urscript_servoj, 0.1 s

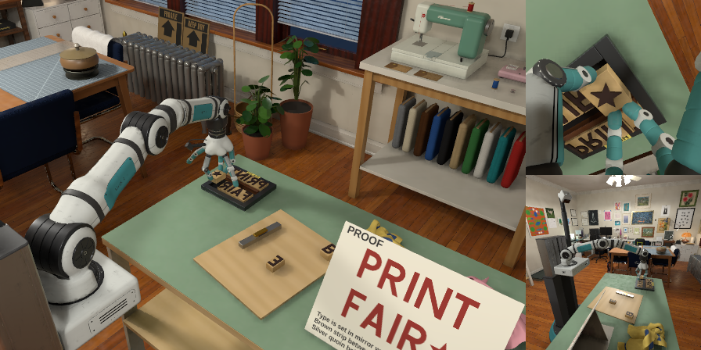R joints -17 68 43 0 69 17, 768 215 61, 1 0 -100, 100 0 1, 39, tips 0 -43 147, 112 -36 129, 10 17 148, -10 17 148, -110 -36 130. Torso joints 654. Base. Camera -299 -827 1044, 65 52 -56, 63 -78 1
servoj([-0.2941, 1.1832, 0.7420, -0.0033, 1.2011, 0.2943])
rq_move(192)
set_thumb([0.000, -0.043, 0.147])
set_index([0.112, -0.036, 0.129])
set_middle([0.010, 0.017, 0.148])
set_ring([-0.010, 0.017, 0.148])
set_little([-0.110, -0.036, 0.130])
set_torso([0.654])
set_base([0.000, 0.000, 0.0000])

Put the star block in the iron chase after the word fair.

servoj([-0.2817, 1.2576, 0.6185, 0.0276, 1.2863, 0.2731])
rq_move(215)
set_thumb([0.000, -0.022, 0.139])
set_index([0.111, -0.036, 0.130])
set_middle([0.006, 0.004, 0.141])
set_ring([-0.006, 0.003, 0.141])
set_little([-0.112, -0.036, 0.129])
set_base([0.000, 0.000, 0.0001])
